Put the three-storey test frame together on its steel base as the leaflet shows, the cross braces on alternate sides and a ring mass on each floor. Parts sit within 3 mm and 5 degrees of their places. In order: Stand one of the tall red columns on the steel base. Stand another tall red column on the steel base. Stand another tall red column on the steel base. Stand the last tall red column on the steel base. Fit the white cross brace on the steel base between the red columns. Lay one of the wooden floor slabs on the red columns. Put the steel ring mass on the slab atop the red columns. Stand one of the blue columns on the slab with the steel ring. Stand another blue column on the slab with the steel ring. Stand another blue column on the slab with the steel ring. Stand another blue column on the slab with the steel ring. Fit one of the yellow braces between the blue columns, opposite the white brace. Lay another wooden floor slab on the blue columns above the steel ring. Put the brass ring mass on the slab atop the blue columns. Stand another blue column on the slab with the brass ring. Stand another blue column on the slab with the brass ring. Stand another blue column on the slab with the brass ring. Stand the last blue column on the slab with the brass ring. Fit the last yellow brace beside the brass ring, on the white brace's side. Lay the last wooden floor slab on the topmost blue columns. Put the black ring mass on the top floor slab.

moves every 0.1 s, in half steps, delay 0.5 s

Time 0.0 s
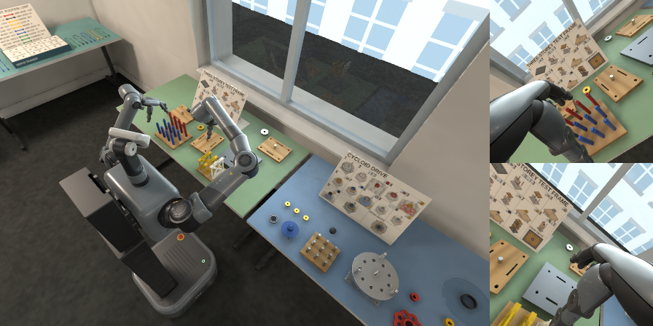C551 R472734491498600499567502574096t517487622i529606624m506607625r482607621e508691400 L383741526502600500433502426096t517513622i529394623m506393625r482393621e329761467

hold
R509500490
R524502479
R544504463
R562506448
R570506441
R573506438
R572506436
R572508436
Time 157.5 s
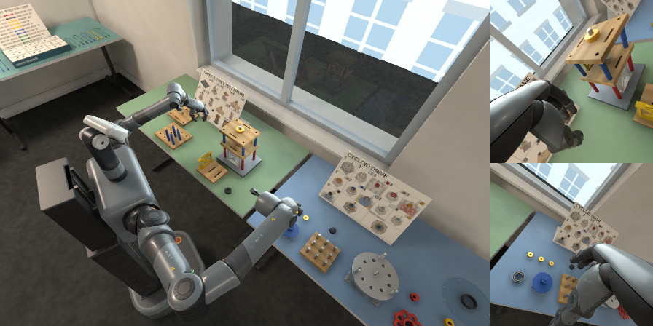C551 R547728368498600500585502553096t517487622i529606623m506607625r482607621e473677283 L440744524503600499406502467030t517477623i526430624m506430624r487460566e345735490

L410536539
L415542535
L430558530
L449570523
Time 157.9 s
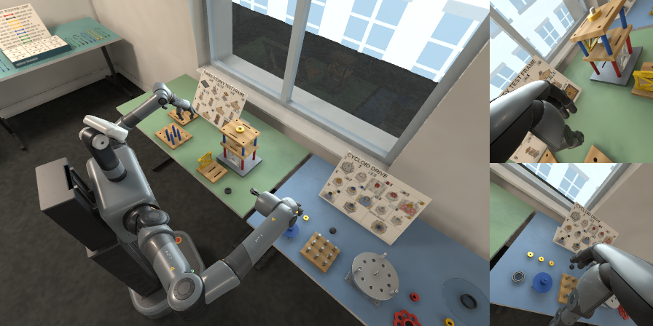C551 R547728368498600500585502553096t517487622i529606623m506607625r482607621e473677283 L419749533503600499406502467033t517478624i526428625m506428624r487460567e333739481

L471564513
L489550504
L498528501
hold
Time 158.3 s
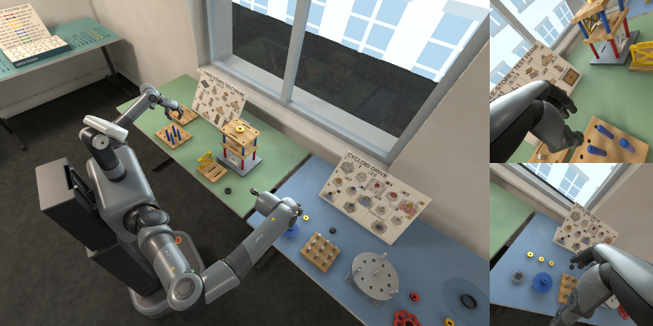C551 R547728368498600500585502553096t517487622i529606623m506607625r482607621e473677283 L399758541502600499405502468033t517478624i526428625m506428624r487460567e326742473

hold
hold
hold
L503528497t500496500i500504500m500502501
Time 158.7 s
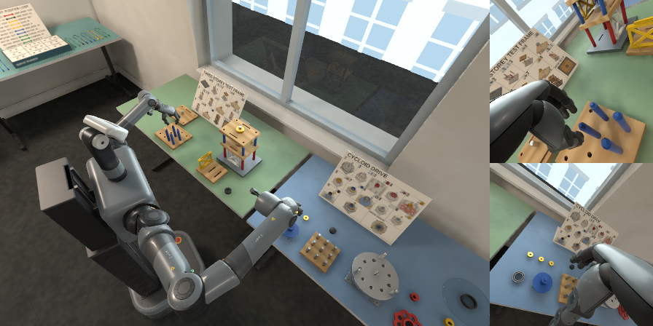C551 R547728368498600499585502553096t517487622i529606623m506607625r482607621e473677283 L394770544502600499405502468033t517478624i526428625m506428624r487460567e325746468

L504556492t500494500i499506500m500504501
L501558496m500505500
L500544500t500495500i499506500m500506500
L500524500t500496500i499506500m500506500
Lt500496500i499506500m500505500
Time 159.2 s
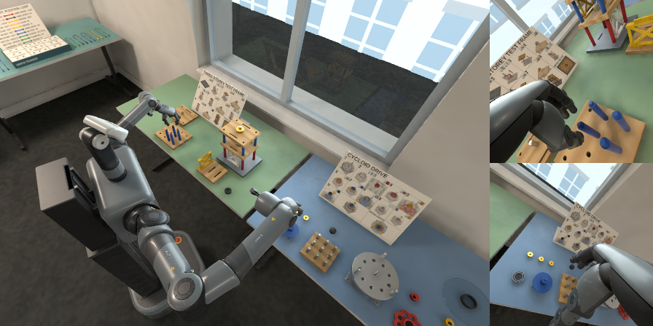C551 R547728368498600499585502553096t517487622i529606623m506607625r482607621e473677283 L394772544502600500405502468033t517478624i526428625m506428624r487460567e325746467

Lt500495500i499506500m500506500
Lt500495500i499507500m500506500
L500500500498500501500t500495500i499507500m500506500
Lt500500499i500502499m500506499
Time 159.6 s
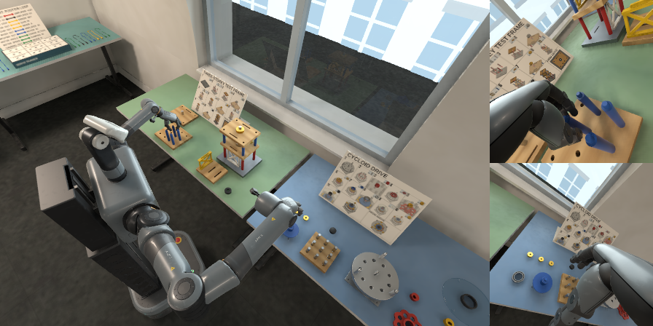C551 R547728368498600499585502553096t517487622i529606623m506607625r482607621e473677283 L394783543502600499405501468021t517472624i525435625m506434625r487460567e325749465

Lt501495498i500504498m500502498r500500499
Lt501489497i500505498m500503498r500500497
Lt502485496i500506498m500503498
Lt501488497i500505498r500500497
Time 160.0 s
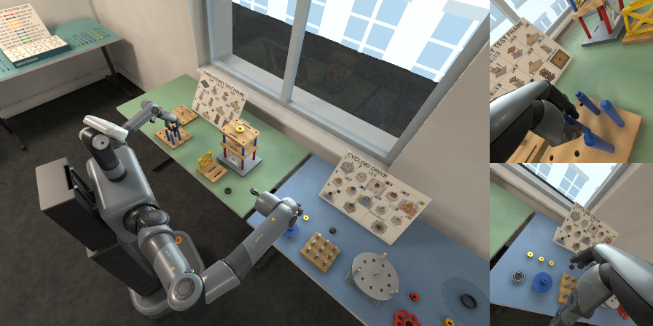C551 R547728368498600499585502553096t517487622i529606623m506607625r482607621e473677283 L394783543502600499405501468010t517468624i524442626m506441625r487460567e325749464

L500498500t501490497r500500497
L498490501502500499500i500506498r500500497
L498478501r500500497
L497466499
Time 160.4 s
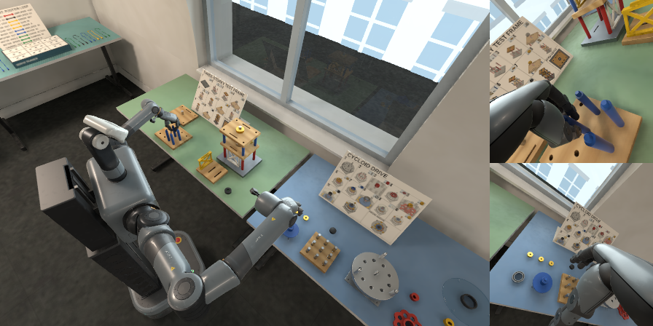C551 R547728368498600499585502553096t517487622i529606623m506607625r482607621e473677283 L394783543501600499405501468008t517467624i524444625m506442625r487460565e325749465

L502452499r500500497
L510434498
L518420498
L529420492t501490497r500499498
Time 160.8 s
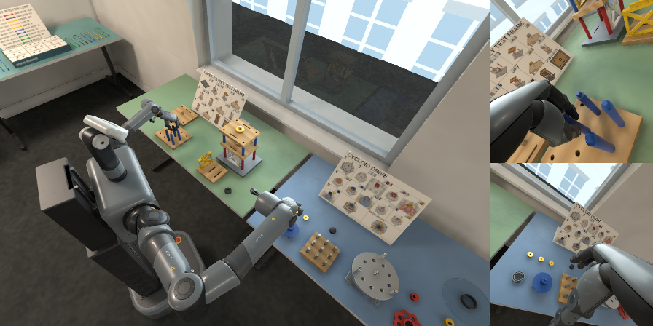C551 R547728368498600499585502553096t517487622i529606623m506607625r482607621e473677283 L394782543502600499405501468007t517467623i524443625m506442625r487460562e325749465

L537422485m500505498
L542432481t501489497
L541446483r500498499
L526470491
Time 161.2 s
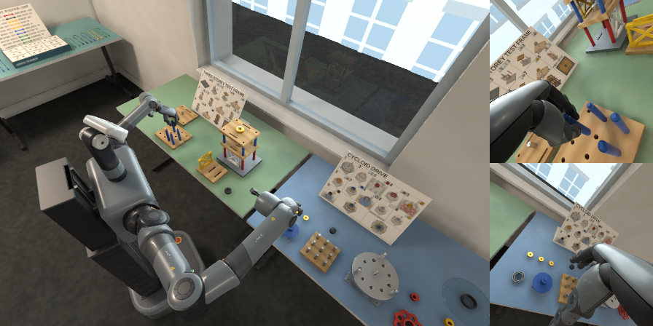C551 R547728368498600499585502553096t517487622i529606623m506607625r482607621e473677283 L395770543502600500405502468007t517467623i524443625m506442625r487460559e325746467

hold
hold
hold
L526488491
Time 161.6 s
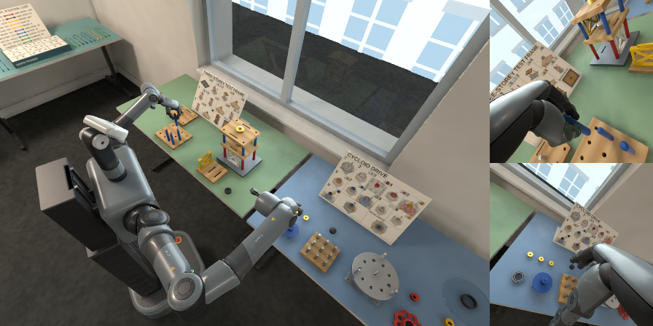C551 R547728368498600499585502553096t517487622i529606623m506607625r482607621e473677283 L404754539502600500405501468007t516466623i524443625m506442625r487459557e327742473

L555476480
L576466475
L585464470
L588460468
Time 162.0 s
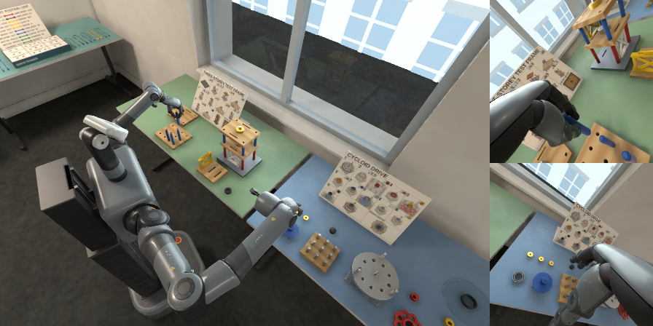C551 R547728368498600499585502553096t517487622i529606623m506607625r482607621e473677283 L406752539502600499405501468007t516466623i524443625m506442625r486457556e328741476

L590458467t502488496i499507497m500506497
L590458466t502487496i499508497
L592458465501500497500
L594458466
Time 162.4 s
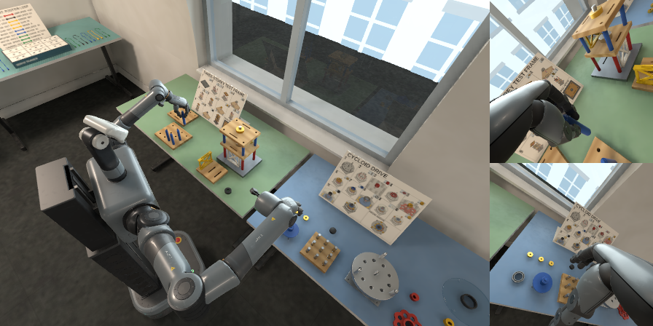C551 R547728368498600499585502553096t517487622i529606623m506607625r482607621e473677283 L418746534501600499405501468007t516466623i524443625m506442625r486457556e332738480

L594458466
L593458464
L593460464
L594462466
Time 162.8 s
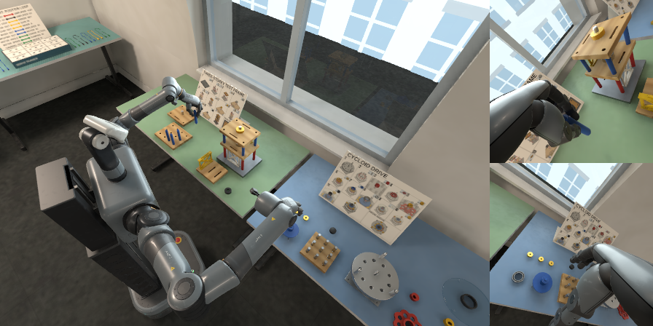C551 R547728368498600499585502553096t517487622i529606623m506607625r482607621e473677283 L438737527501600500405501468007t517466623i524444625m506442624r486457556e342732490

L592464467501498497500
L592464467
L594464466
L594466466
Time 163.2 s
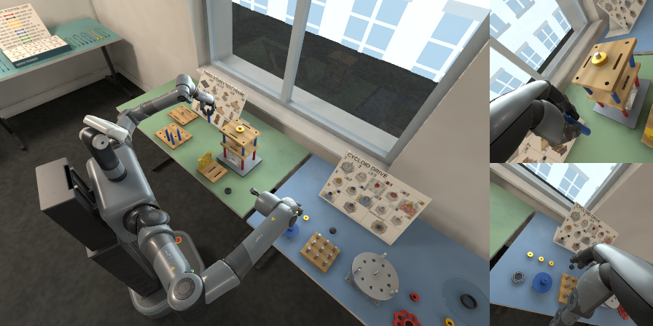C551 R547728368498600499585502553096t517487622i529606623m506607625r482607621e473677283 L459728519501600500405501468007t517466623i524444625m506442624r486457556e357724498

L594468466
L594472466
L595476464
L597482461501500496500
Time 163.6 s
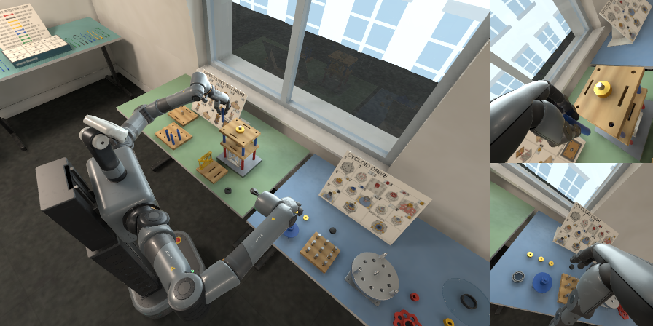C551 R547728368498600499585502553096t517487622i529606623m506607625r482607621e473677283 L479720512502600500406502467007t517466623i524444625m506442624r486457556e377719501

L597492461
L586512467
L567532474
L537542485
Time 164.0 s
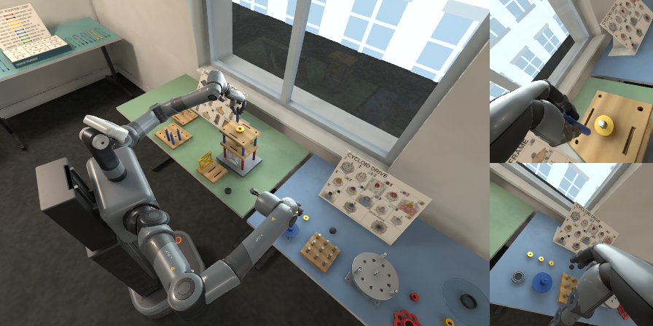C551 R547728368498600499585502553096t517487622i529606623m506607625r482607621e473677283 L500714505502600500406502467007t517466623i524444625m506442624r486457556e398713498

L513540495
L500526500
hold
hold
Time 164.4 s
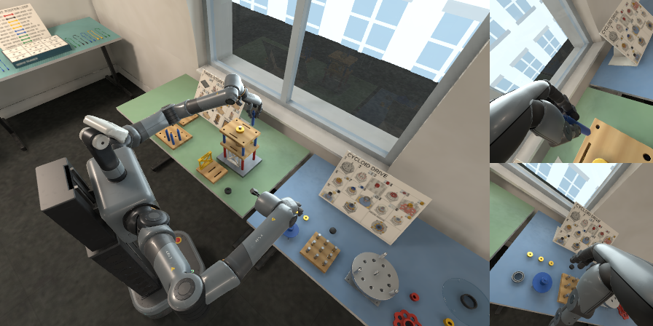C551 R547728368498600499585502553096t517487622i529606623m506607625r482607621e473677283 L519714498503600500406503466007t517466623i524444625m506442625r486457556e415708490

hold
hold
L502500499
L503502497
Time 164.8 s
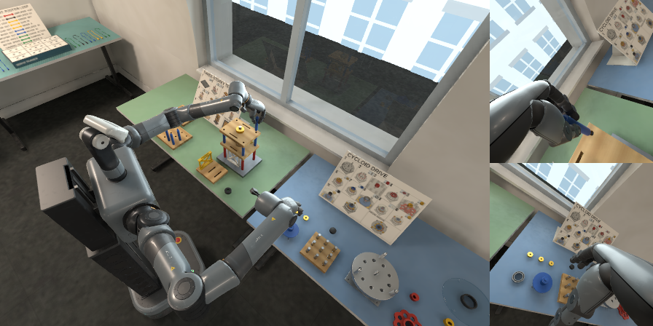C551 R547728368498600499585502553096t517487622i529606623m506607625r482607621e473677283 L522721497503600500406503467007t517466623i524444625m506442625r486457556e418711488

L503508497
L501512497
L499514498
L500516500
L500514500
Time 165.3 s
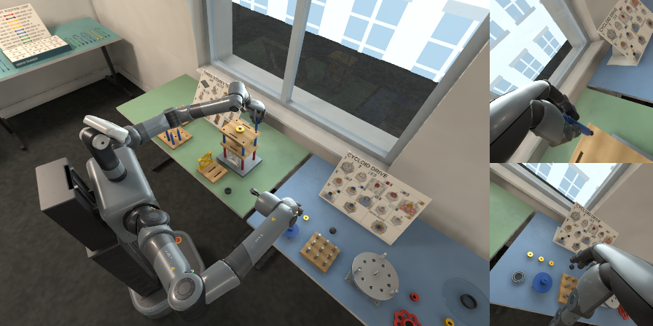C551 R547728368498600499585502553096t517487622i529606623m506607625r482607621e473677283 L522721496504600500406503467007t517466623i524444625m506442625r486457556e418711488

L501512497
hold
L500506500
Li500506498
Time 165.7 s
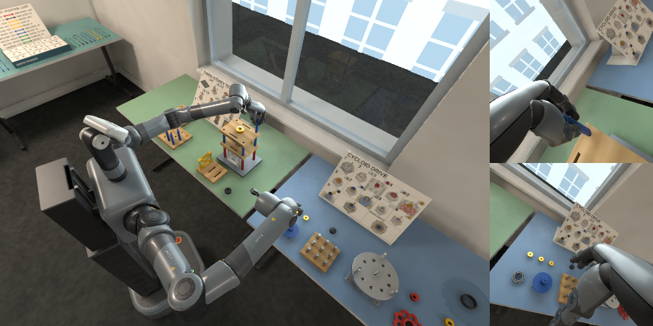C551 R547728368498600499585502553096t517487622i529606623m506607625r482607621e473677283 L523723496504600500406503467007t517466623i524444625m506442625r486457556e417712488

hold
Lt501490497i500505498m500505498
L502504499t500497499i500502499m500502499
L501502497t500501500i500499500m500499500
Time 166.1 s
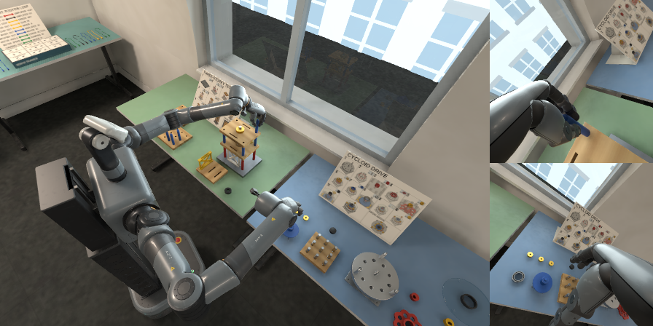C551 R547728368498600499585502553096t517487622i529606623m506607625r482607621e473677283 L523725495504600500406504467006t517466623i524444625m506442624r486457556e417713488

L501502497t500501500
Lt500502500i500498500m500498500
Lt500502500i500497500m500498500
Lt500505500i501492500m500494500r500501502
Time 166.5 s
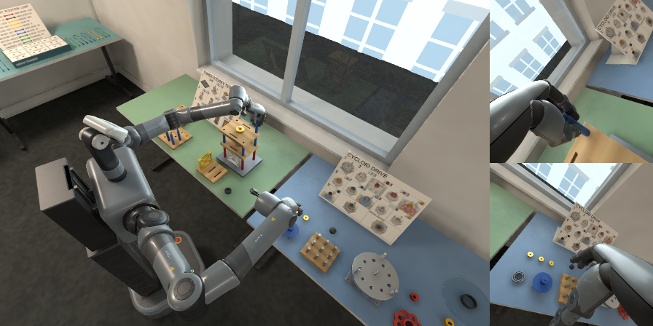C551 R547728368498600499585502553096t517487622i529606623m506607625r482607621e473677283 L523725496504600500406504467007t516466623i524444625m506442624r486457556e417713488

Lt500511500i501486500m500488500r500501505
L500494500t500508500m500490500r500503507
L500470500r500502507
L497442499r500501505
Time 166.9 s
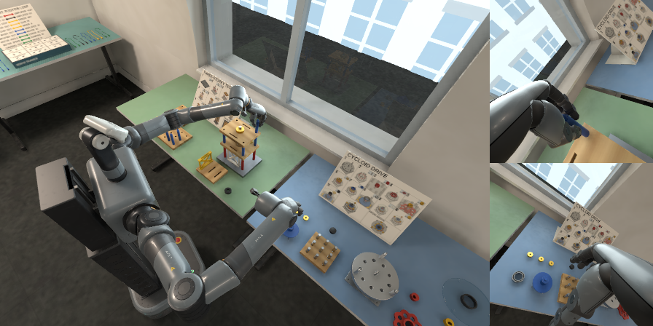C551 R547728368498600499585502553096t517487622i529606623m506607625r482607621e473677283 L523725495504600500406503467010t516468624i524443625m506440624r486457556e417713487

L481426505500502500500r500500503
L458426513r500500502
L430458523500504500500
L405498532499506503500
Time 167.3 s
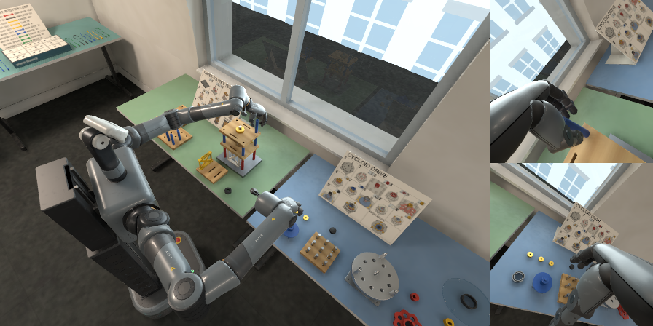C551 R547728368498600499585502553096t517487622i529606623m506607625r482607621e473677283 L523724495503600500406503467032t516478624i526430625m506429624r487459562e417713487

L396524535499508503500
L398534535498508501500e401538538
L400538534499506503500
L399540532499506503500
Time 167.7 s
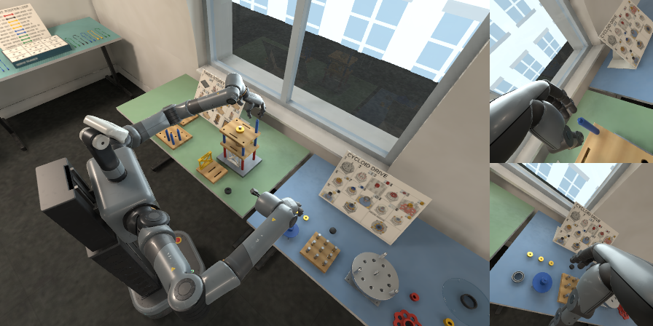C551 R547728368498600500585502553096t517487622i529606623m506607625r482607621e473677283 L517709497504600501405504468033t516478624i526428625m506428624r487460566e417707489

L401544533499506503500
R499500498 L406548534499508503500
L407550536499508503500
R500500500 L405550536499506503500
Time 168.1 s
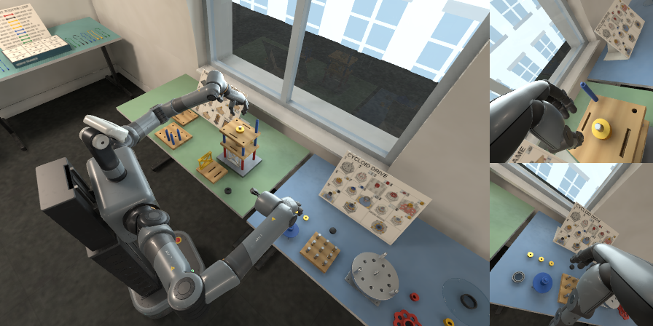C551 R547728368498600499585502553096t517487622i529606623m506607625r482607621e473677283 L495714504504600500404504473033t516478624i526428625m506428624r487460566e399714498

L404550535499506503500
L405550532499506503500
L406552529499506503500
L406554529499506503500
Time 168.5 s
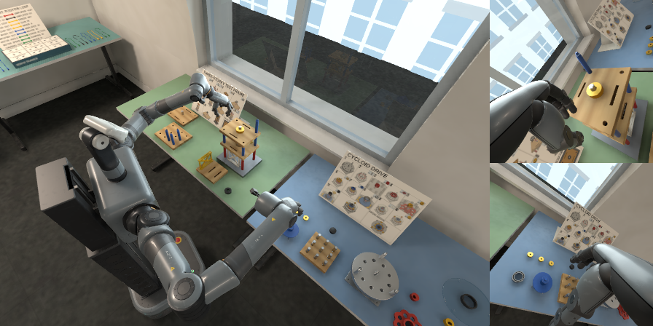C551 R547728368498600500585502553096t517487622i529606623m506607625r482607621e473677283 L474724512503600500402503478033t516478624i526428625m506428624r487460566e376721501

L407556531498506501500
L410556533498506501500
L409556531499506503500
L409556531501506502500
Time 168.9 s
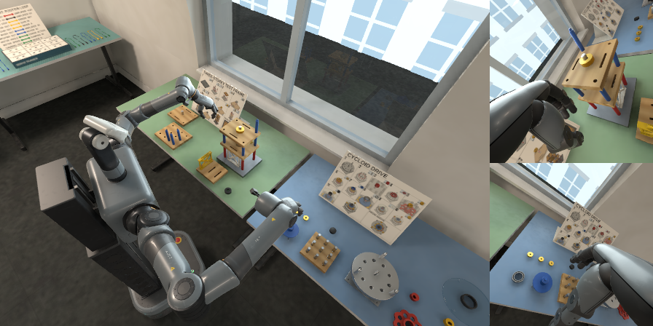C551 R547728368498600500585502553096t517487622i529606623m506607625r482607621e473677283 L453735519502600499402502482033t516478624i526428625m506428624r487460566e355726497

L408556529501506502500
L410558528499506503500
L414564527499506503500
L424568525
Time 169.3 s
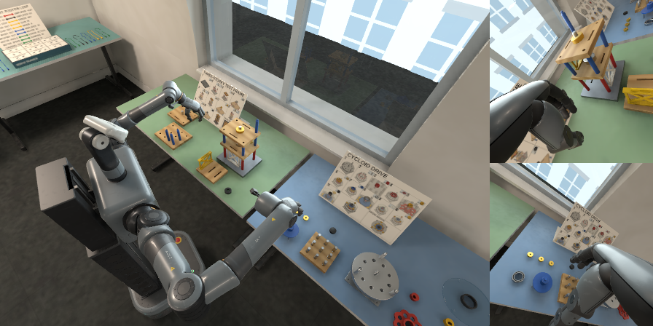C551 R547728368498600500585502553096t517487622i529606623m506607625r482607621e473677283 L433746526503600499401502487033t516478624i526428625m506428624r487460566e339733488

L449562516501502502500
L475550507
R500500500 L491528503
L498510501
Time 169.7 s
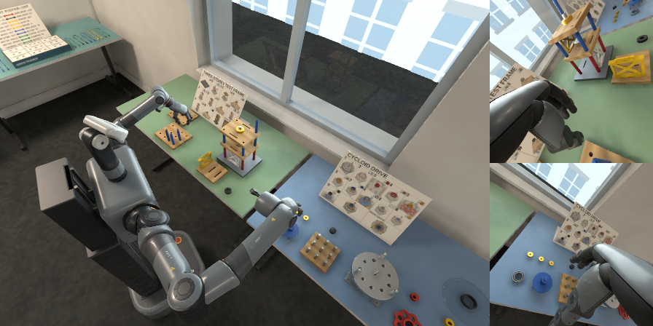C551 R547728368498600500585502553096t517487622i529606623m506607625r482607621e473677283 L413759532502600499400502492033t516478624i526428625m506428624r487460566e329738478

hold
hold
R500500500 L497524499t501497500i500503500m500503500
L497548497498502501500t501495500i500505500m500505500
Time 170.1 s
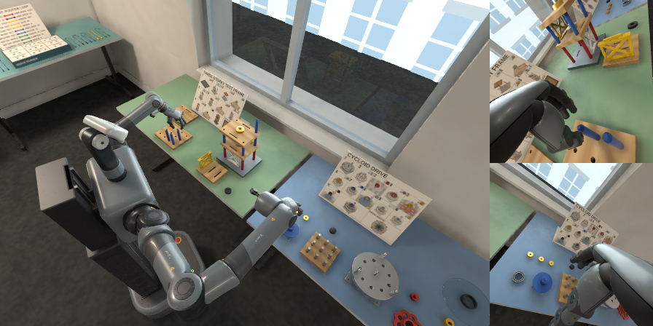C551 R547728368498600499585502553096t517487622i529606623m506607625r482607621e473677283 L403771535501600499400501494033t516478624i526428625m506428624r487460566e325742471

L499552496
L499542498t500496500i500505500m500505500
L499524498t500496500i500505500m500505500
L501508497i500505500m500505500
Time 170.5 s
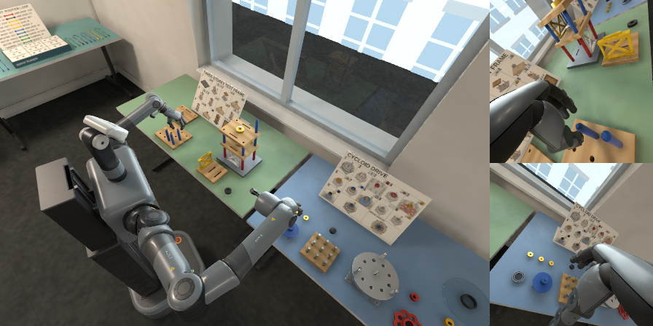C551 R547728368498600499585502553096t517487622i529606623m506607625r482607621e473677283 L403772535501600499400501493033t516478624i526428625m506428624r487460566e325742471

Lt500496500i500505500m500505500
Lt500496500i500505500m500505500
Lt500496500i500505500m500505500
Lt500496500i500505500m500505500
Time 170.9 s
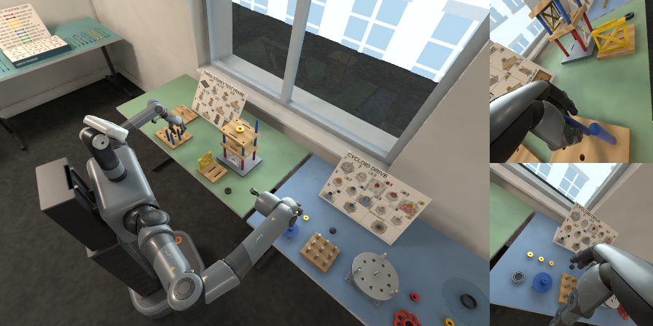C551 R547728368498600499585502553096t517487622i529606623m506607625r482607621e473677283 L403783535501600498400501494022t517473624i525434625m506434625r487460566e325745469

Lt500501500i499505500m500500499
Li499505500
Lt500498499i500503500m500502499
Lt500492498i500502499m500505499r500500499
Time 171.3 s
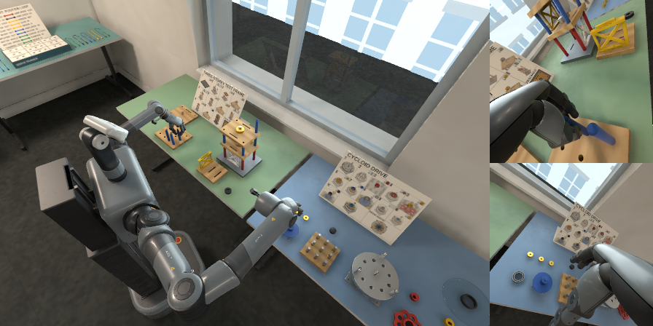C551 R547728368498600499585502553096t517487622i529606623m506607625r482607621e473677283 L403783534501600498400501494012t517469624i525440625m506440625r487460566e325745469

L498498501t501489498r500500497
L497494503501498497500t501489497i500502498m500505498
L497486503i500503498m500506497r500500497
L498472501r500500497
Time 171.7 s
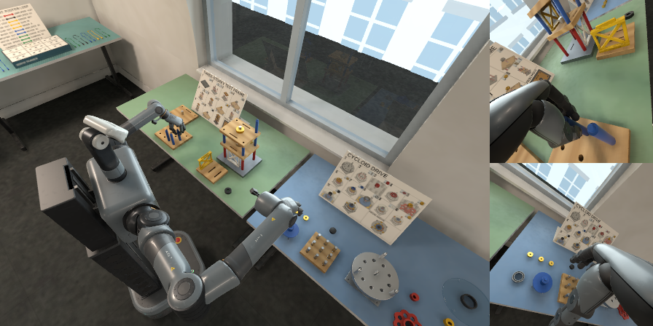C551 R547728368498600499585502553096t517487622i529606623m506607625r482607621e473677283 L403783534501600498400501494010t517470624i524445625m506440624r487460566e325745469

L503458497m500507497r500500497
L517442489r500500497
L532430482
L539432479t500491498r500499497
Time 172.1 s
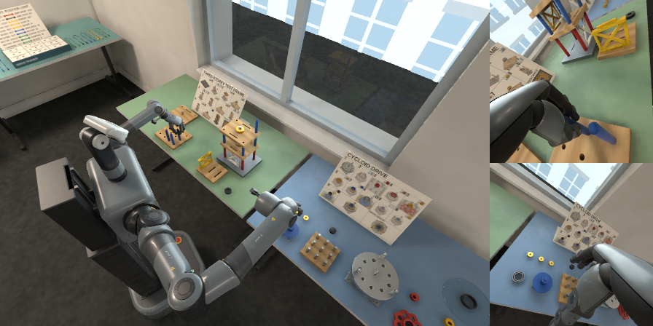C551 R547728368498600499585502553096t517487622i529606623m506607625r482607621e473677283 L403782535502600499400502493007t517466623i524445624m506441625r487460564e325745468

L541446477
L526470484
Lr500499499
hold
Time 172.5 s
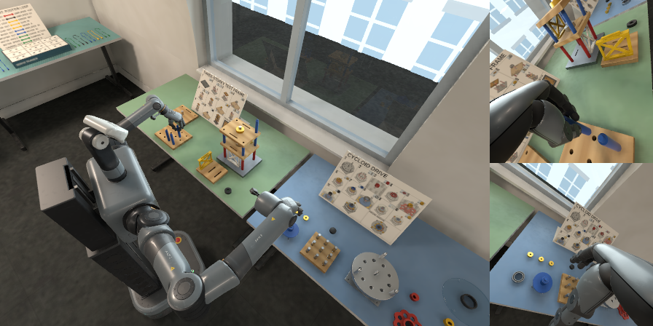C551 R547728368498600499585502553096t517487622i529606623m506607625r482607621e473677283 L405772533502600499400502493006t517466623i524445624m506441625r487460560e324743470

hold
L508472497m500507497r500499499
L521442493
L542428481
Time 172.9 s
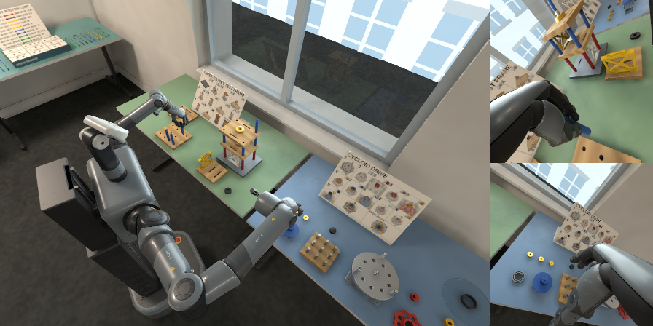C551 R547728368498600499585502553096t517487622i529606623m506607625r482607621e473677283 L412762530502600499400502493006t517466624i524445624m506441625r487459558e326741474

L560428466
L572432457
L577438455502500499500
L581446454i500502500m500508497
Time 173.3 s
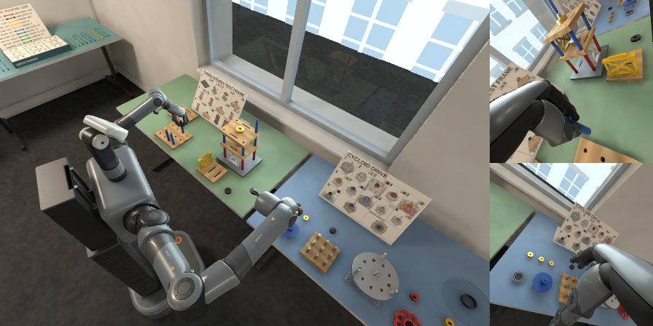C551 R547728368498600499585502553096t517487622i529606623m506607625r482607621e473677283 L413758529502600499400502493006t517466624i524445624m506441625r487458557e327740475

L585452452t500490497
L586454450t500489496i500503499m500509496
L586454450t500487496i500504498m500510495
L585454452502500499500
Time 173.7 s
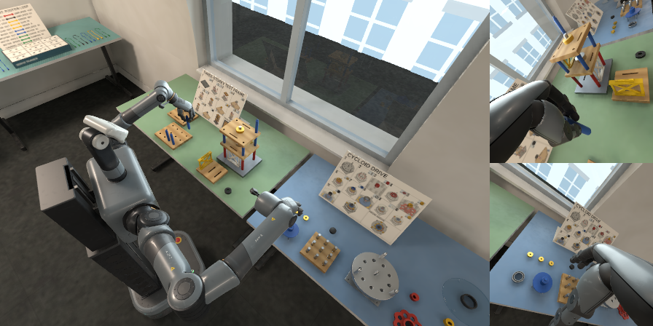C551 R547728368498600499585502553096t517487622i529606623m506607625r482607621e473677283 L426743522502600499400501493006t517466624i524446624m506441625r486457557e333734483

L585456452
L587460452i500503499
L587462452
L589464451501500497500
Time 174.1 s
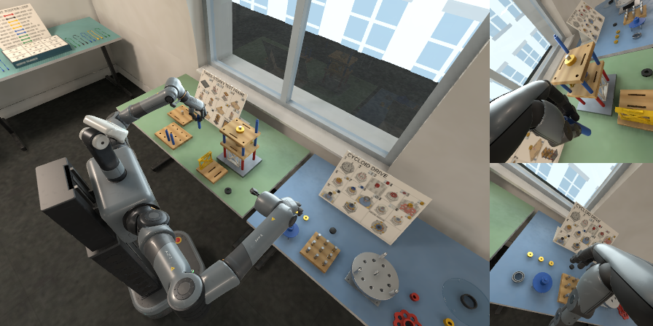C551 R547728368498600499585502553096t517487622i529606623m506607625r482607621e473677283 L445732511501600500400501493006t517466623i524446624m506442625r486457557e343726493

L591466450
L592468448
L591470446
L592474443
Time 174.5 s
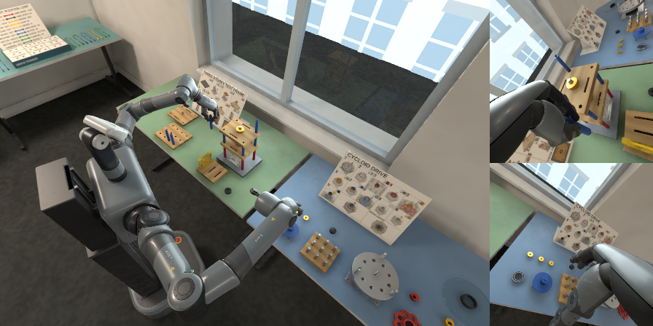C551 R547728368498600499585502553096t517487622i529606623m506607625r482607621e473677283 L464723501500600501400500493006t517466623i524446624m506442625r486457557e360717501

L590482442502500499500
L581502447
L566524459
L539536478
